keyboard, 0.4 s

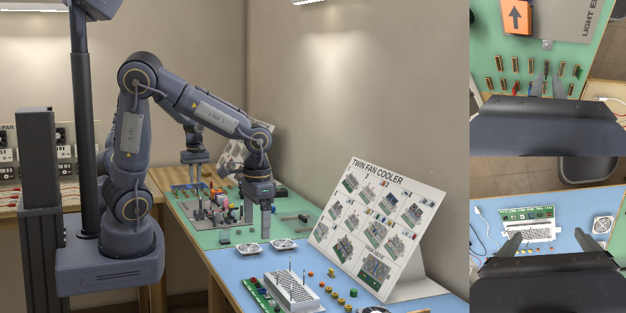R 53 444 1226, 0 100 0, -31 0 95, 110. L -164 536 2031, 0 100 0, -95 0 -31, 18. Base. Camera 605, 0 21 98, 100 0 0

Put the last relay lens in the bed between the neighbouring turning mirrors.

L> f3 w1
